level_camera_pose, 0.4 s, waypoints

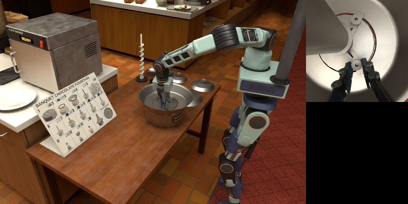R 74 781 1186, 9 97 21, 93 -1 -37, 23. Base. Camera 923, 1 54 84, 100 -1 0
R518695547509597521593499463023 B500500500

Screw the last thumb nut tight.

R518695547517597515567500425017
